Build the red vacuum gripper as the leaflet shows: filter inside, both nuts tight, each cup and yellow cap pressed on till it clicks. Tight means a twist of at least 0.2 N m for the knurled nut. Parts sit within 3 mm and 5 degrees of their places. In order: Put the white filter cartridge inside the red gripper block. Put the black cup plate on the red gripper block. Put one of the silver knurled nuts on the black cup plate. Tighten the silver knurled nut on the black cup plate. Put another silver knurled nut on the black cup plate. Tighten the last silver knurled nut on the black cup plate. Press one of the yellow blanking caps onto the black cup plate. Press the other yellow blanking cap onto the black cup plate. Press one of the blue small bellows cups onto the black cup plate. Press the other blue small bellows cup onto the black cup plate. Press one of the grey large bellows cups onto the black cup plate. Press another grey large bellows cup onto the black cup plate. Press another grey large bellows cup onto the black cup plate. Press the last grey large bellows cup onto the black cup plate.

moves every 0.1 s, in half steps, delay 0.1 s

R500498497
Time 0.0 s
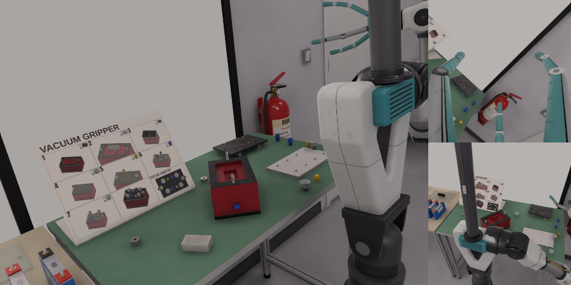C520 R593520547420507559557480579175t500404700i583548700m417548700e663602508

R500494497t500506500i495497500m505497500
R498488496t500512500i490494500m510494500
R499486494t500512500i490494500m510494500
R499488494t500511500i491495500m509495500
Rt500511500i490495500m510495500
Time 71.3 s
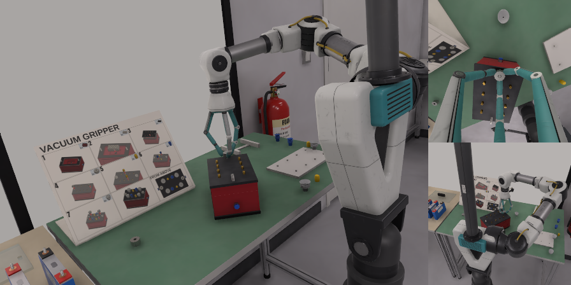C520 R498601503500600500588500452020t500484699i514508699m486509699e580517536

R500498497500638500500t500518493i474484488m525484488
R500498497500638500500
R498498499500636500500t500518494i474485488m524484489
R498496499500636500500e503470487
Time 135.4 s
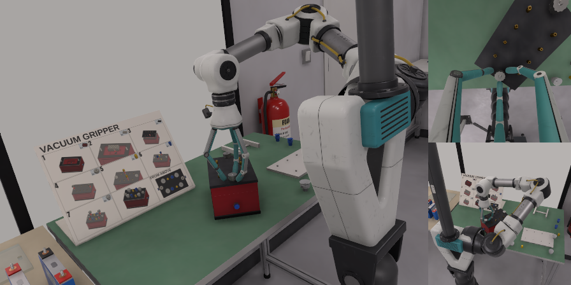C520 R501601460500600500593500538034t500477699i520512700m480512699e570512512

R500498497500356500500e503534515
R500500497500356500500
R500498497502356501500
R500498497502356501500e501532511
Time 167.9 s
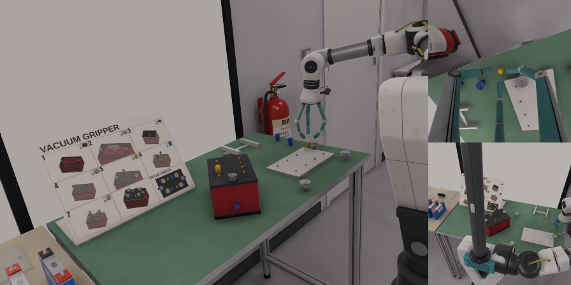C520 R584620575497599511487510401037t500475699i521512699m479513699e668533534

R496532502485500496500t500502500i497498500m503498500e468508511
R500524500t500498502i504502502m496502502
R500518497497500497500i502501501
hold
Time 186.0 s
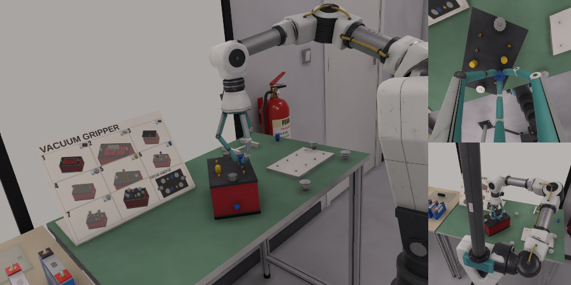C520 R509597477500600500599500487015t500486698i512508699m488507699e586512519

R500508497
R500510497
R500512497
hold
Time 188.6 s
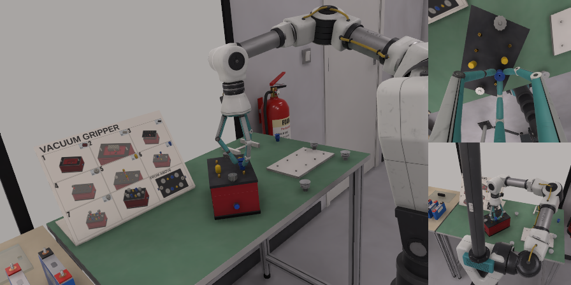C520 R509597477500600500599500487022t500483698i515509700m484510700e586512519

R511440519504500511500t500498500i501501499m499500499e544470512
R521446540508500522500t500491501i508505500m493504500e574466526
R532464559512500533500t500485500i513507500m488507500
R540486575517500539500t500485500i513507500m487507500
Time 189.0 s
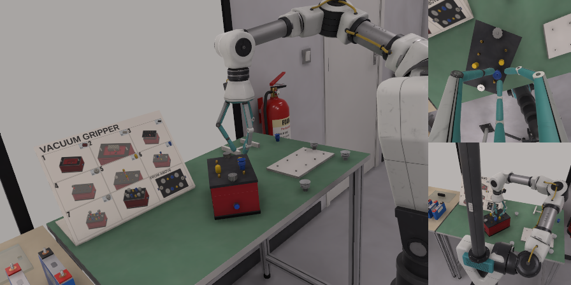C520 R511588483489599504599511487039t500474699i522513699m478513699e597506522

R542504588518500538500t500491500
R544516602517500527500t500497501
R545524613513500513500
R545528623512500502500e585532535
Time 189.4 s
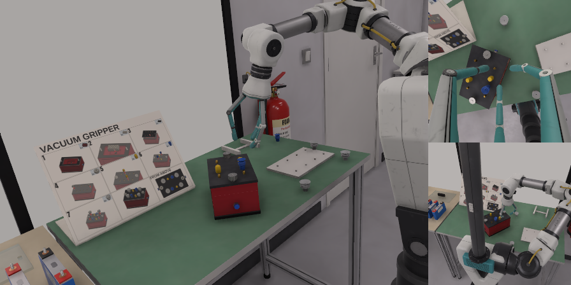C520 R517590500472595514595530489057t500465700i530517699m470517699e616508530

R545530626510502498500e577532529
R547530627511502496500e575530525
R547530627511502496500e572532522
R547532630509502495500e566536520
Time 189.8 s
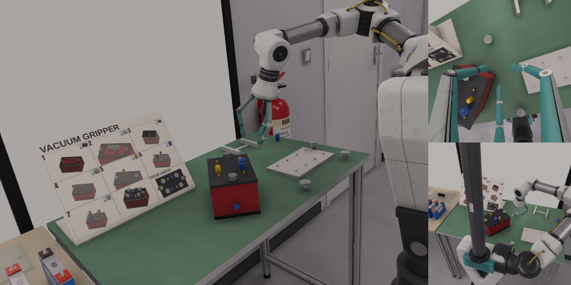C520 R524595519473595518595529490057t500465700i530517699m470517699e625511533

R547532630509502495500e562534516
R547530630509502495500
R547530627509502495500
R547530627511502496500
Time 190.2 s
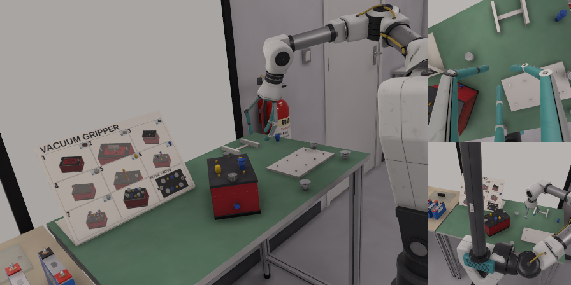C520 R532600542476594523596527491057t500465700i530517699m470517699e636517536

R547532627509502495500
R547530630509502495500
R548530628508502496500e533530506
R547530630508502496500e526528506
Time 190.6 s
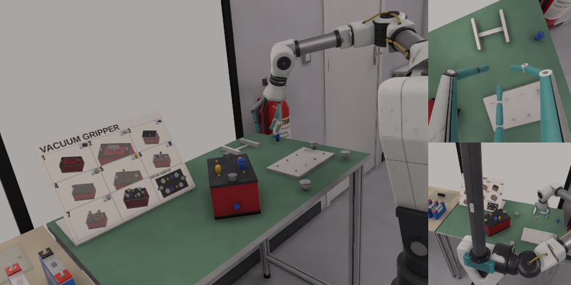C520 R542606566479594527597524491057t500465700i530517699m470517699e644524538

R547528627509502495500e519526505
R545528623508502493500e505528507
R540526617506502492500e497530507
R537522604501502493500e489526507
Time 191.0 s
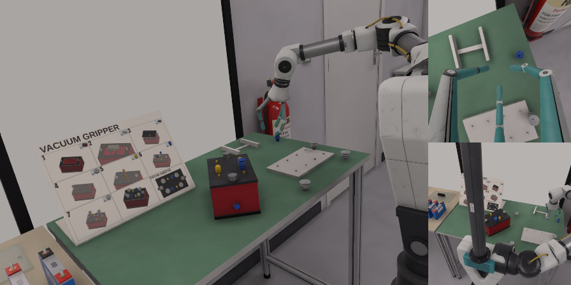C520 R550611588483594531597521491057t500465700i530517699m470517699e646528538

R533520590499500494500
R526514573
R521512558
R512506536
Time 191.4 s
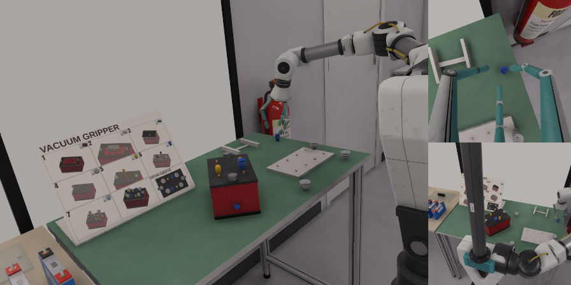C520 R554615600485594530598518490057t500465700i530517699m470517699e645530539

hold
hold
hold
hold
hold
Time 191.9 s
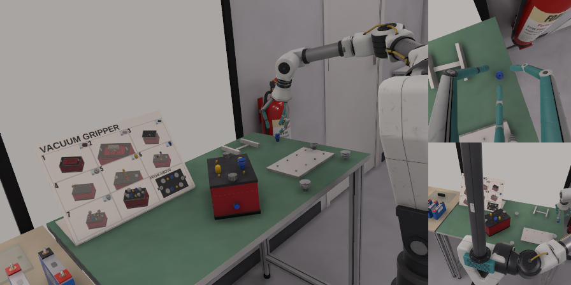C520 R556616604485594530598519491057t500465700i530517699m470517699e644532540

hold
hold
R501494496
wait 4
R498504499489502494500t500505500i496498500m505497500
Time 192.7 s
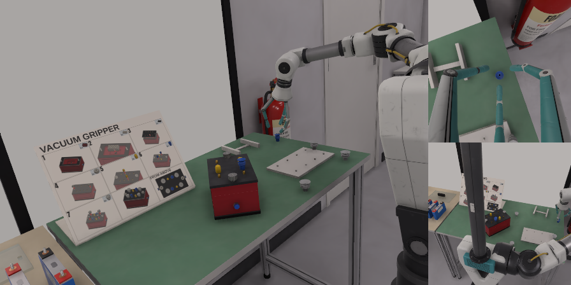C520 R556615604485594530598519490057t500465700i530517699m470517699e644532539

R497512500479502488500i492495500m509495500
R495520503471500485500t500505500i496498500m504498500
R496528502467500484500t500505500i497498500m504498500
R496528502467500484500t500502500i498499500
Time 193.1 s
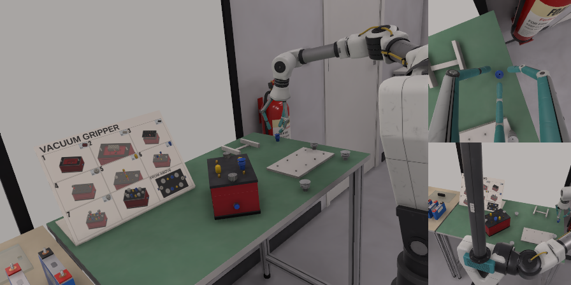C520 R556618604491598519599511488044t500471700i524514699m476514699e635535540

R496530499470500486500t500509498i488493498m513493497
R496530499476500488500t500501500i500500501m501500500
R497528497483500492500t500509498i491495498m509495498
R500520497t500498501i504503501m494503502
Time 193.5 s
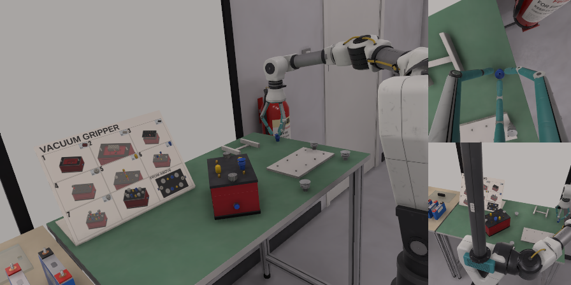C520 R556624603499600502599502487031t500477699i519511699m483511698e621541540

R501514496497500497500i503502501
R501506496
Rm498501500
hold
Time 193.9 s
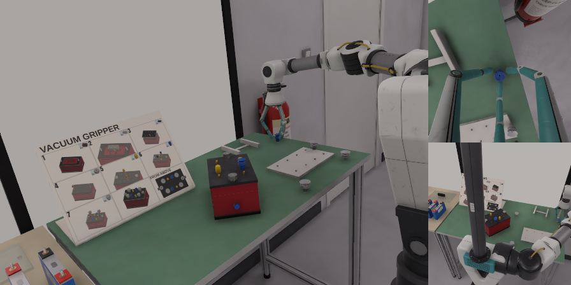C520 R556626603500600499599500487036t500476699i521512700m479512700e619543540

hold
R501498496
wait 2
Rt500503500i497498500m502499500
Rt500505500i495497500m504498500
Rt500505500
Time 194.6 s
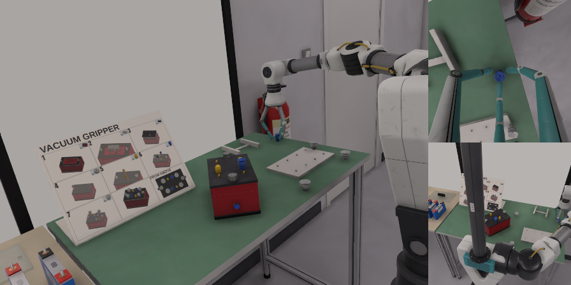C520 R556627603500600499599500487033t500477700i519511700m479512699e619543540

Rt500505500i495497500m504498500
Rt500505500i495497500m504497500
Rt500505500i495497500m504497500
Rt500505500i495497500m504497500
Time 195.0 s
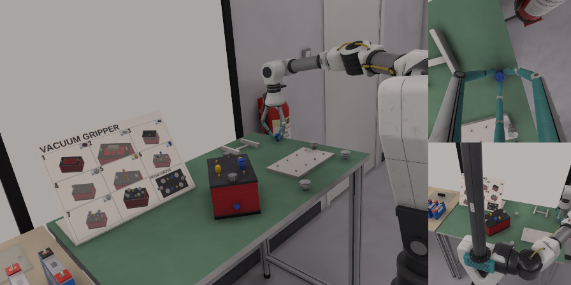C520 R556627603500600499599500487021t500484700i513508700m484509700e619543540

Rt500503499i496497498m504498499
Rt500507497i491494495m509495496
Rt500511495i486492493m514492494
R501494496
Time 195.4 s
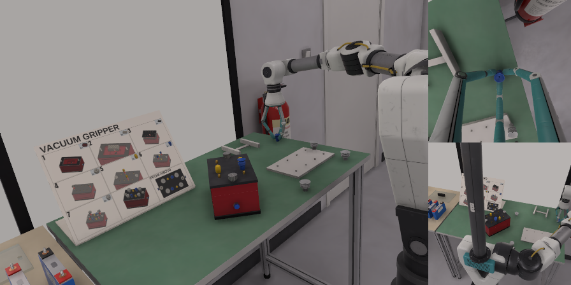C520 R556627603500600499599500487017t500485699i512507699m486508699e619543540

R501482496t500510497
R499466494503500500500i487492495
R497448488511500506500
R493436477521500512500
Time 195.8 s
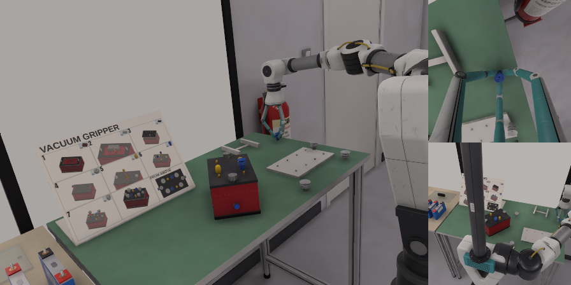C520 R556625603500600500599500487016t500487698i511507699m486508699e620542540

R492436463530500517500
R486442448537498522500
R477450433538496523500e602452492
R469456421537494524500
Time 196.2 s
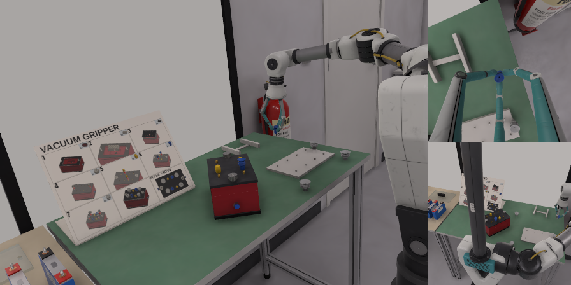C520 R553614599491598518599511488015t500487698i511507699m486508699e638531540

R457460404523492519500
R445464389511490512500
R439466381501490506500i487491495m513494495
R436468379496490502500e471474495
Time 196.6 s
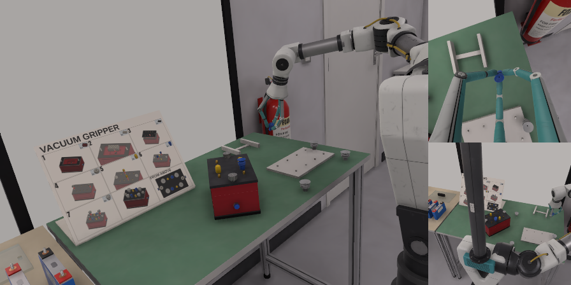C520 R546609587481593530597522494015t500487698i511507699m486508699e644527538

R437470377494490501500e461474494
R435470376493488502500e459472493
R435470376495488503500e457478493
R437470377495488503500e454482494
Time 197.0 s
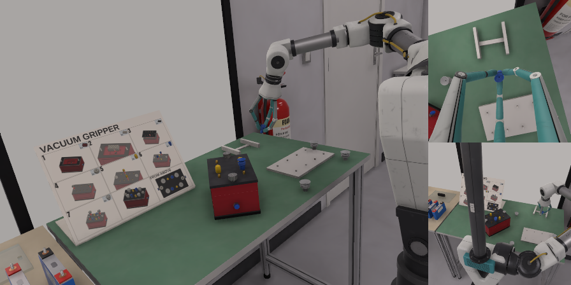C520 R534603564478594527597523500015t500487698i512507699m487508698e637520537

R438470376495488503500e451480491
R437472377493488502500
R437472377493488502500
R437472377493490502500
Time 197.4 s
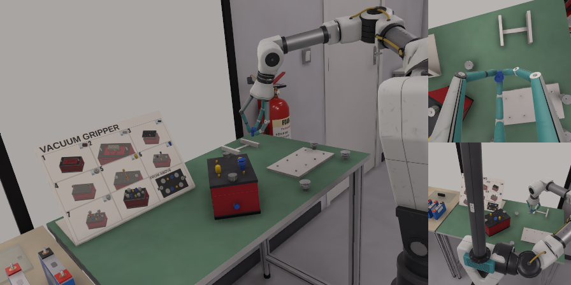C520 R523599545474594523597525506015t500487698i512507699m487508698e627516535

R437470377495490503500
R437470377495488503500
R435470376495488503500e430476475
R435472376493488502500
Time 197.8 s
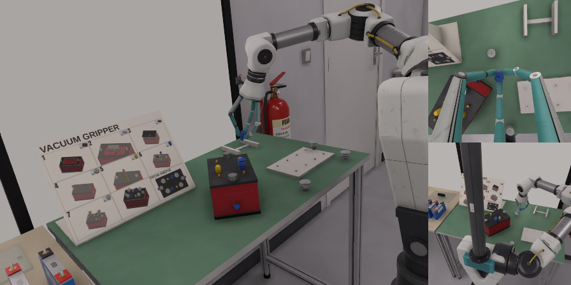C520 R511594525472594518596527511015t500487698i512507699m487508698e616513532

R436472379493488499500
R436472382491490492500
R437476393488490480500
R440480403484492469500
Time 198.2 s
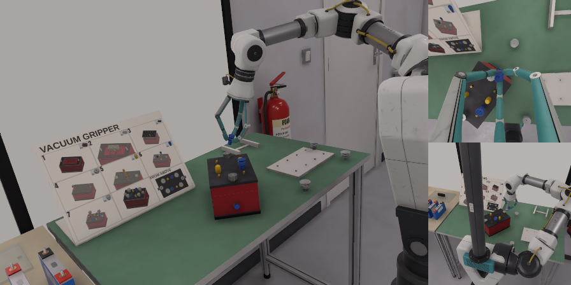C520 R502590507472595513595526516015t500487698i512507699m487508698e605510528

R442488410483494461500
R447498416483496461500
R458514428488498470500
R470528445493498479500
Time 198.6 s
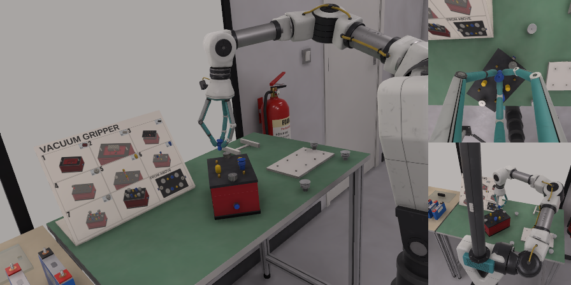C520 R492589490493600502598506518015t500487698i512507699m487508698e580513515

R485534467
R494532485
R499522494
R501510498500500500500i486493495m512494496
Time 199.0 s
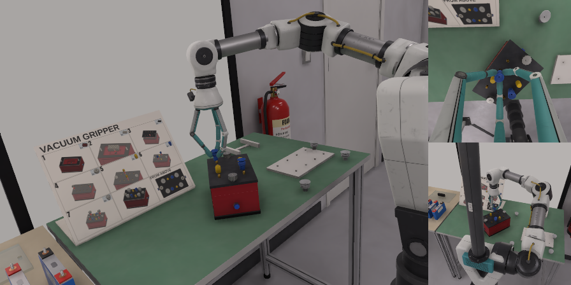C520 R489594485500600500598500518016t500487699i512507699m487508698e575516513

hold
hold
hold
hold
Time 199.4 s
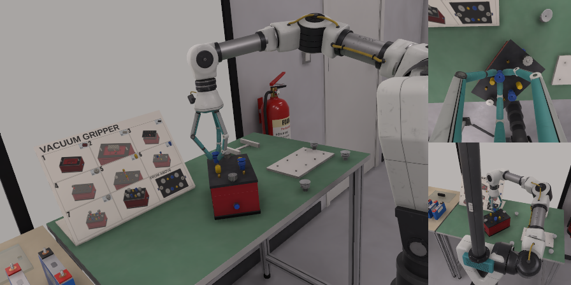C520 R490595485500600500598500518017t500486699i512508699m486509699e575517513

hold
R500500497
hold
Rm513492495
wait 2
R503500497
R504504495
R504506495
R501508496
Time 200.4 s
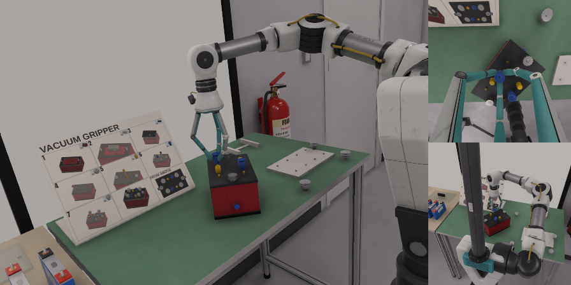C520 R490596485500600500598500518017t500486699i512508699m486509699e575517513

R500508497
R500508497
R500508497
R501508496
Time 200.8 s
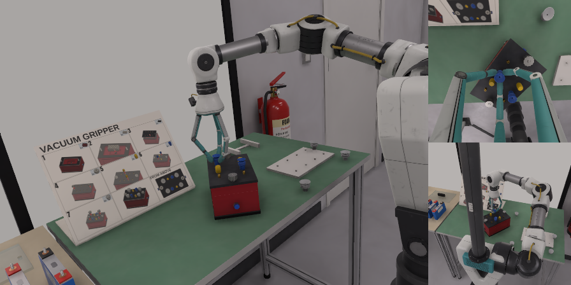C520 R490598485500600500598500518017t500486699i512508699m486509699e574518513

hold
R500502497
hold
hold
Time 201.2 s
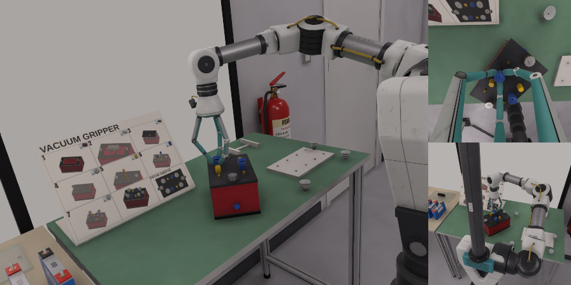C520 R490599485500600500598500518017t500486699i512508699m486509699e574518513

R500504497t500515494i479488491m521487491
R501508496t500521492i472484487m527483487e497500497
R501512496m528482487
R501512496i472483486
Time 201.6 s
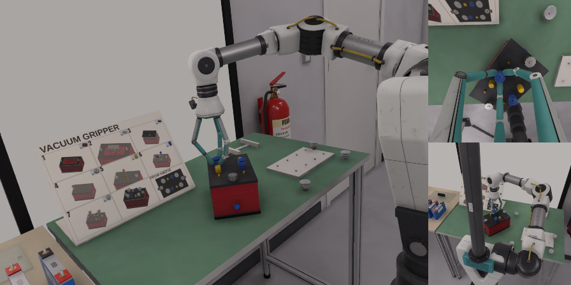C520 R490600485500600500598500518016t500487698i511508699m486509698e574518513

R501514496
hold
R500506497
R500498497
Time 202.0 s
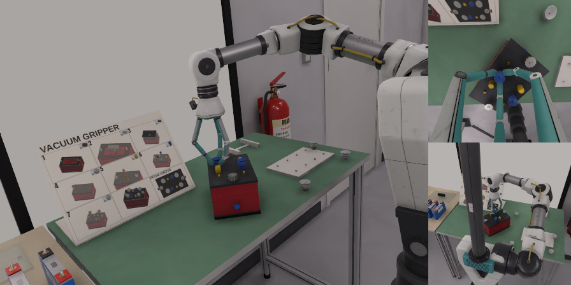C520 R490600485500600500598501518016t500487698i511507699m487509698e574518513

R500494497
R501488496
hold
hold
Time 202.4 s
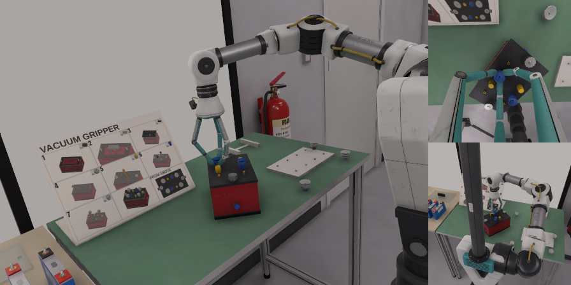C520 R490600485500600500598500518016t500487699i511507699m486509698e574518513

hold
R501488496t500511496i485492494m514491494
R501484496t500501500i499500500m500500501
R501476496t500499500i501500500m499500500
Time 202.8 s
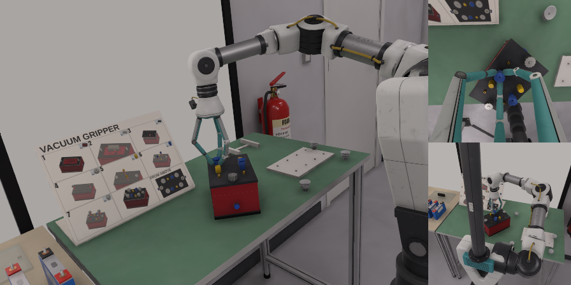C520 R490599485500600500598500518018t500486699i512508700m486509699e575518513

R501464496t500499500i501500500m499501500
R503452503500500503500t500499499i500500499m499500499
R503442512502500507500t500499499i500501499m499501499
R505446532508500519500t500491500i508505499m493504500
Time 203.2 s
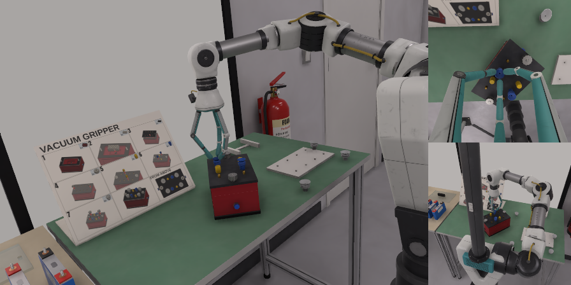C520 R490592486498600500598502518022t500484698i514509699m484510699e576514513

R508460550512500533500t500485501i513507500m488507500
R513480564514500540500t500482501i516509501m484508501
R514494572517500542500t500486501i513507501m488506501
R512506587516500534500
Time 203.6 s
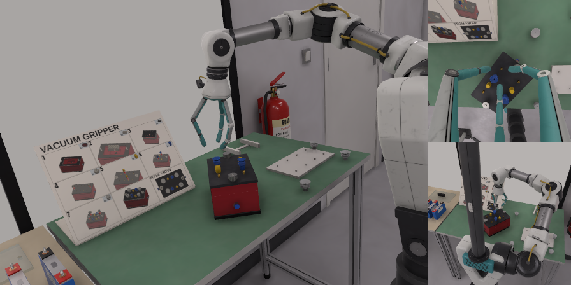C520 R491588496479597508596519519060t500463700i531518700m468519700e590510521

R509514600516500525500t500497500m498501500
R507522616513502513500
R505530625511502506500e537526530
R503540623510502500500
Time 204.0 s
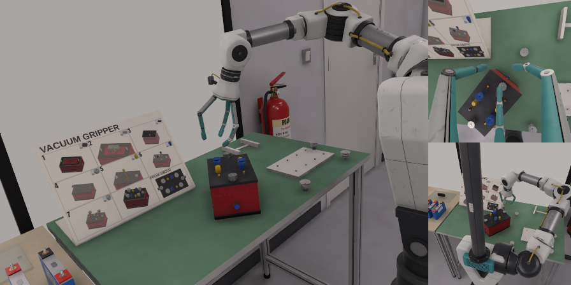C520 R491590512469594515594528520066t500460700i534520700m466520700e598512526

R504550619
R503566602507500495500
R504576585503500493500
R502582558501500493500
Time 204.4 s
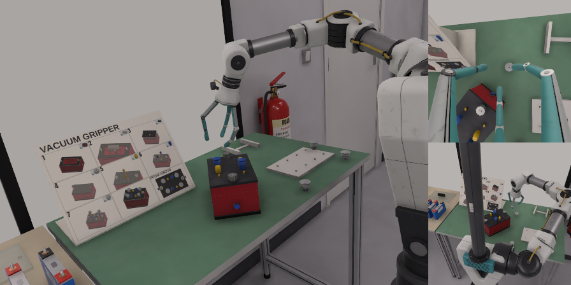C520 R493601534471594518594525521066t500460700i534520700m466520700e601519530

R500578536499502494500
R501570518
R501558508500500497500
R502536501
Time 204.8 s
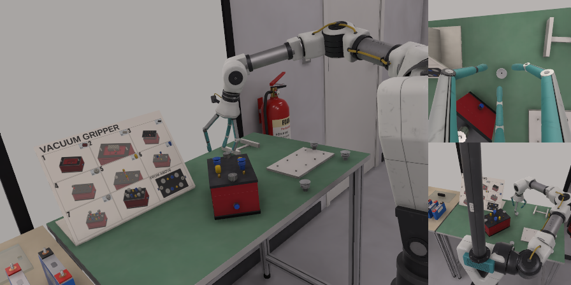C520 R493613539474595518595523520066t500460700i534520700m466520700e599526532

hold
R500504497
hold
hold
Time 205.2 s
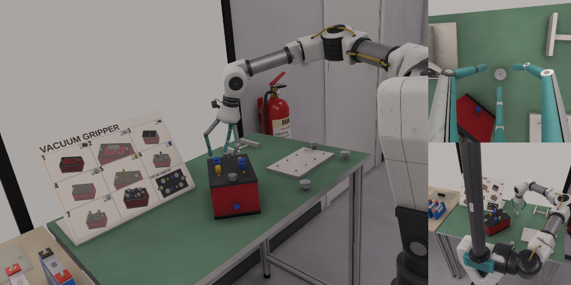C520 R493616539474595517595523520066t500460700i534520700m466520700e599528532

hold
R496510499493500487500t500506500i495497500m505497500
R494522501484500475500t500511500i491495500m509495500
R490532502479500465500t500506499i492495498m508495498
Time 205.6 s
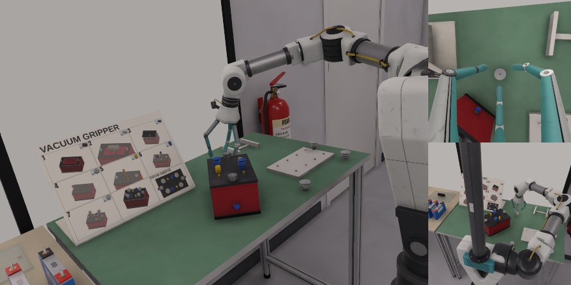C520 R493617539479597514596518519055t500467700i530517700m470517700e595530531

R489536501478500464500t500501500i499499500m501499500
R491534498480500471500t500502500i498499500m502499500
R495530496485500477500t500512498i487493497m512493497
R500522497t500502500i498499500m501499500
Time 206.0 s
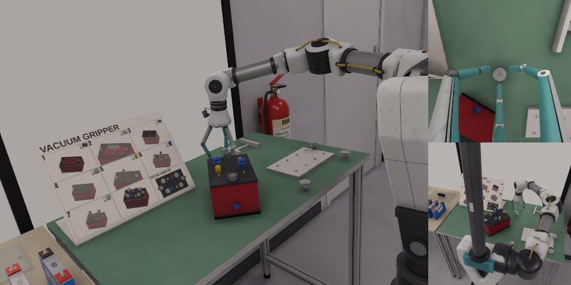C520 R493624539497600502598503518040t500473699i522513699m477513698e583538525

R500514497m498501501
R501508498
hold
hold
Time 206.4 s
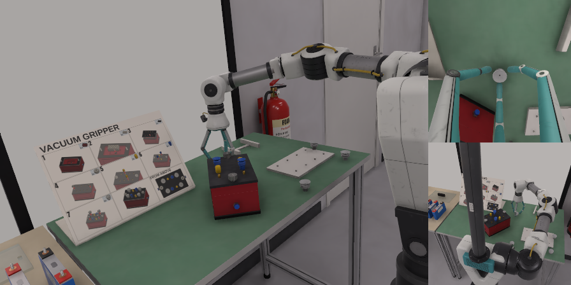C520 R493626539499600500598500518044t500471699i524514699m475514699e581540524

hold
Rt500503500i498498500m502499500
Rt500505500i496497500m504498500
Rt500505500m504498500
Rt500505500i496498500m504498500
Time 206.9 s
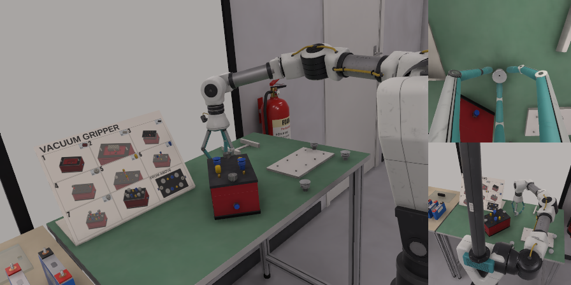C520 R493626539499600500598501518037t500475699i522512699m478512699e581540524

Rt500505500i496498500m504498500
Rt500505500i496498500m504498500
R501498496t500505500i496498500m504498500
Rt500502499i498499499m502498499
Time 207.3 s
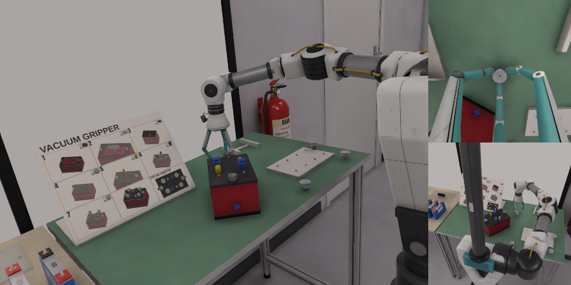C520 R493626539499600500598501518029t500480700i518510700m482511700e581540524

Rt500505498i493496497m508495497
Rt500509496i487493495m513492495
R500494497t500511496i486492495m514492495
R500482497t500510497
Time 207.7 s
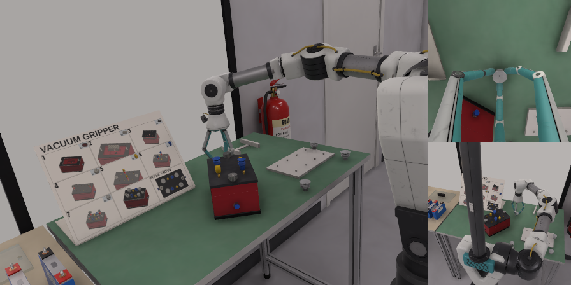C520 R493626539499600500598501518026t500481698i517510699m483510699e581540524

R500466497502500501500
R502446494507500511500
R504432488512498520500
R508424481519496531500e576432533
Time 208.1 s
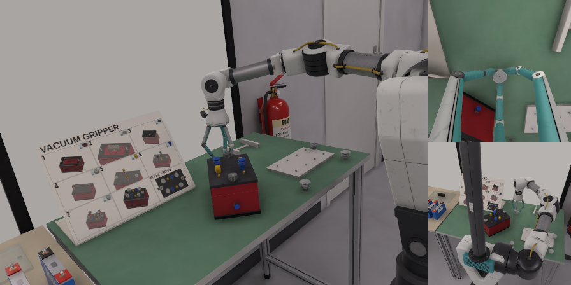C520 R493621539497600503598503518025t500482698i517510699m484510699e582537525

R507424472522494536500
R509424461524492537500t500507499i489493497m510494497
R507424447522490536500t500505499i491495497m508495497
R502418424514488524500m508496498
